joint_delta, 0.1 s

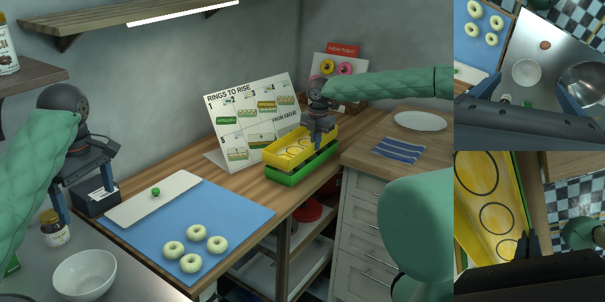R joints 28 116 -38 105 110 -77 -79, 492 -791 101, 0 0 -100, -97 22 0, 3. L joints 98 23 -67 94 99 -115 74, 740 -8 296, 0 0 -100, 0 100 0, 110. Torso joints 517. Base. Camera 159 413 759, 44 -76 -48, -88 -48 -4

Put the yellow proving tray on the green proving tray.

R505501485495497509490497 B500500500
